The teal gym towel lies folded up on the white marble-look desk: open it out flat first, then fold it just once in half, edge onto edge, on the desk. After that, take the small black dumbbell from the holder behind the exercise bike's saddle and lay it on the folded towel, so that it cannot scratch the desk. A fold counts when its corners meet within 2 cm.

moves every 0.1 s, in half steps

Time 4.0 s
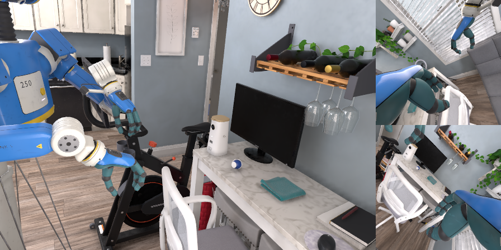C520 R465609412513599507586486548044t515518624i521576625m504577625e361564368 L453591472508600496414509551032t515477625i521430625m504429625e420593555

hold
R498496504
hold
hold
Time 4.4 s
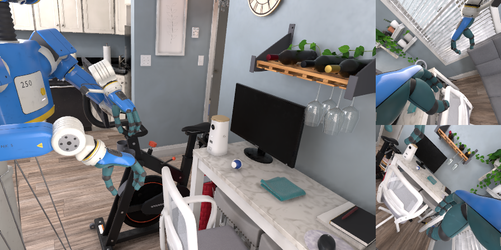C520 R465609413512599507586486548044t515518624i521576625m504577625e361564368 L453591472508600495415509551033t515477624i521430625m504429625e420593555

R497496502 L497496502
R495496504
hold
hold
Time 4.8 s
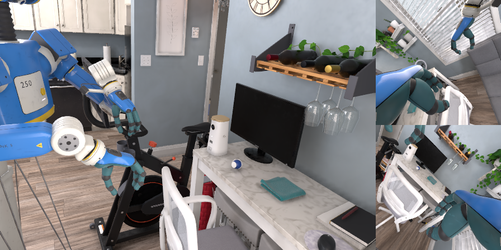C520 R465608413512599507587486548044t515518624i521576625m504577625e361564368 L453591472508600495415509551033t515477624i521430625m504429625e420593555

R497496502
L498496504
R497492502 L497492502
R497478502e503480500 L497478502e502480499
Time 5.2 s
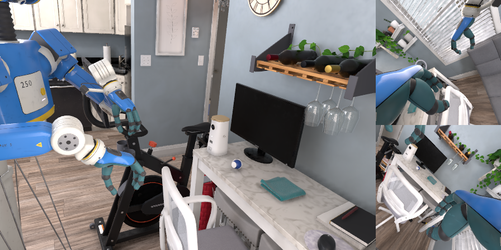C520 R465608413512599507587486548044t515518624i521576625m504577625e361564368 L453590472508600495415509551033t515477624i521430625m504429625e420593555

R497462502e503462500 L497462502e502462499
R497448502e503452500 L498448504e502452499
R496446505e504456502 L496448505e502452496
R498448504e504458502 L495452504e502454496
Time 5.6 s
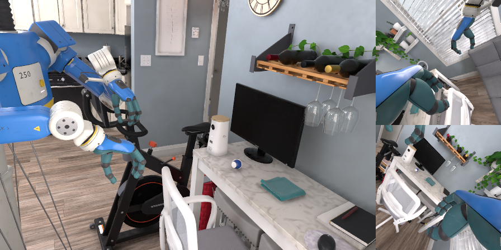C520 R465598413512599507587486548044t515518624i521576625m504577625e361554368 L453580472508600495415509551033t515477624i521430625m504429625e420584555

R498462504e504464502 L497462502e497460500
R498480501e502480503 Le497476500
L500494503
hold
